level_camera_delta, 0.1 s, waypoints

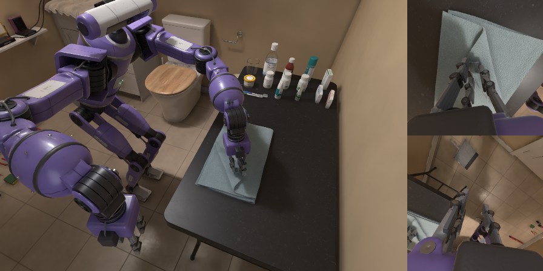R -199 633 227, 0 100 0, -100 0 4, 40. L 138 776 562, 12 99 -10, -98 10 -15, 19. Camera 833, 0 72 69, 100 0 0

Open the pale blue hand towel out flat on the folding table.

R500500500500499500500 L507480501500500500526
